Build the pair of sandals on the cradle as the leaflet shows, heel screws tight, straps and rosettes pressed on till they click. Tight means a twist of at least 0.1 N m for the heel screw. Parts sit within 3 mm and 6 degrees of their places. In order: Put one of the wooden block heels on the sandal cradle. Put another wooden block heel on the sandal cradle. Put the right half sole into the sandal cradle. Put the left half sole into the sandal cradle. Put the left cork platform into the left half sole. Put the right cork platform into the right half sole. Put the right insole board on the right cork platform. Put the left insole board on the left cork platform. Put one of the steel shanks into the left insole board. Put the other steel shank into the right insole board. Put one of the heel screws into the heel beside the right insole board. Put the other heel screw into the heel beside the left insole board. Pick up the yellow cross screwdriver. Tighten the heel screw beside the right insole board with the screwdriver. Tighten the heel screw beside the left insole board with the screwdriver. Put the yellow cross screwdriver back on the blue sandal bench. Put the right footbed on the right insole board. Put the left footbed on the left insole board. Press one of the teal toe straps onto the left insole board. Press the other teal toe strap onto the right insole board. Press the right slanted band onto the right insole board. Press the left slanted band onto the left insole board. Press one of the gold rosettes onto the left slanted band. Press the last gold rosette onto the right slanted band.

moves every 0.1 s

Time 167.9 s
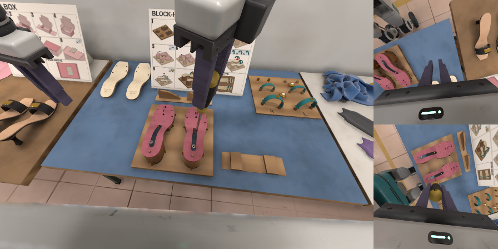C555 R511554302493600507557498582032e586512299 L415578321499600500404499528019e374522263 E503555

R487504481493494495500e482480498
R493509489496497497500e492487497
R498512496e500491496
R500509499
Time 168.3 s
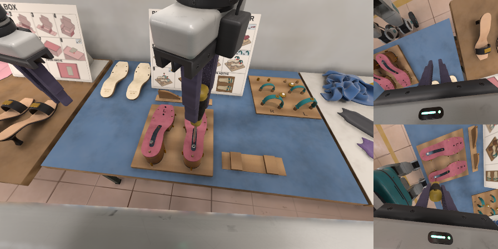C555 R509558298498600502554500584032e581505297 L415578321499600500404499528019e374522263 E503555

hold
hold
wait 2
R500501500
R500502500
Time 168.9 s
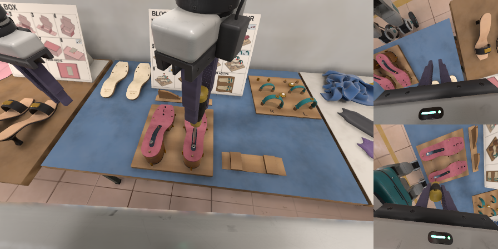C555 R509559298497600502554500584032e582505297 L415578321499600500404499528019e374522263 E503555

R500503500
R501502500
hold
R500500500
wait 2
